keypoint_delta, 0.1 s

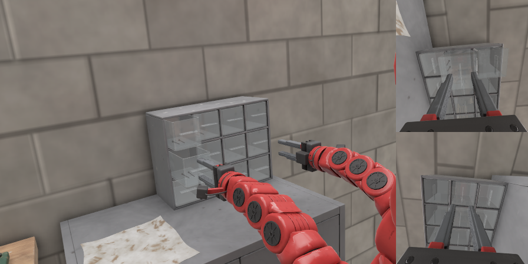R 240 287 949, -46 0 89, 0 100 0, 27. L -18 287 816, -46 0 89, 0 -100 0, 39. Camera 443, -2 21 98, 99 10 0

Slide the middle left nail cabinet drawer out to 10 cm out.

R500500500500500500500500500 L509501482499495501499504501
